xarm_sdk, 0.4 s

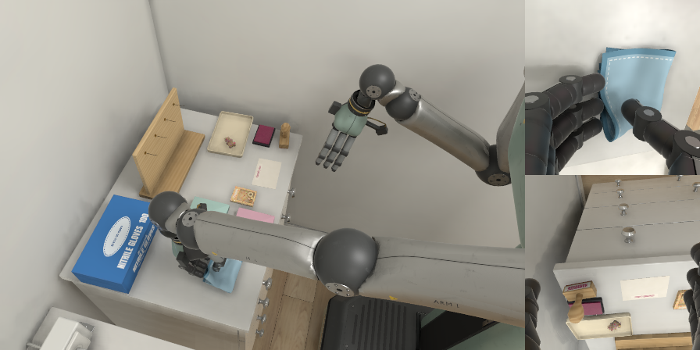R 419 -260 927, 25 0 -97, 0 100 0, 126, tips 0 -75 145, 23 74 147, 0 74 147, -23 74 147. L 640 130 838, -27 0 -96, -96 1 27, 15, tips 0 17 145, 23 -16 147, 0 -16 146, -23 -16 147. Camera 452 456 1714, 12 -57 -81, -97 -26 4
right.set_servo_cartesian([418.7, -259.9, 926.7, -179.9, 14.7, -180.0])
right.set_gripper_position(850)
right.move_thumb(0.0, -75.3, 145.1)
right.move_index(23.0, 73.6, 146.7)
right.move_middle(0.0, 73.6, 146.7)
right.move_ring(-23.0, 73.6, 146.7)
left.set_servo_cartesian([639.7, 130.2, 838.3, 164.1, 0.0, -90.5])
left.set_gripper_position(101)
left.move_thumb(0.0, 17.0, 145.0)
left.move_index(23.0, -15.5, 146.7)
left.move_middle(0.0, -15.6, 146.3)
left.move_ring(-23.0, -15.5, 146.9)

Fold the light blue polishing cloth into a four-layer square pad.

right.set_servo_cartesian([418.8, -260.0, 926.5, -179.8, 14.7, -180.0])
left.set_servo_cartesian([643.4, 130.3, 838.8, 165.2, 0.1, -90.5])
left.set_gripper_position(196)
left.move_thumb(0.0, 24.0, 145.1)
left.move_index(23.0, -22.5, 146.7)
left.move_middle(0.0, -22.6, 146.3)
left.move_ring(-23.0, -22.5, 146.9)
